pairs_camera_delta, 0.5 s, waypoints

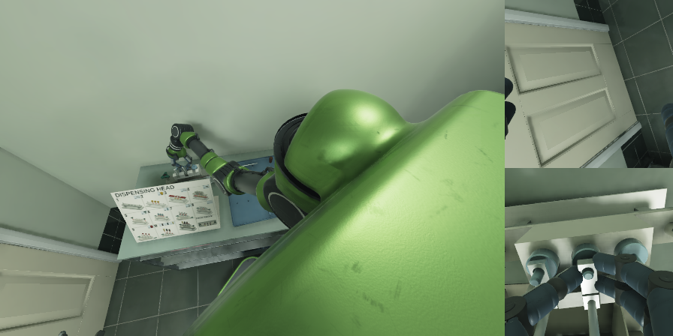R -372 -7 930, 6 64 77, 97 -22 10, 7, tips 0 -13 144, 12 11 145, -12 11 146. L -571 597 568, -65 18 74, 65 63 42, 126, tips 0 75 145, 12 -74 147, -12 -74 147. Base. Head -52 55. Camera 919, 0 -57 -82

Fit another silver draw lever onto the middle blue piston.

R: position x=+1 y=+3 z=+1 rotation rx=+0.2 ry=+0.1 rz=+0.3 grip=-7 thumb thumb_x=+0 thumb_y=+12 thumb_z=-5 index index_x=+0 index_y=-8 index_z=-3 middle middle_x=+0 middle_y=-11 middle_z=-5 | L: position x=+0 y=+0 z=-1 | base forward=+0 left=+0 turn_left=+0.0 | head pan=+0.1 tilt=+0.0
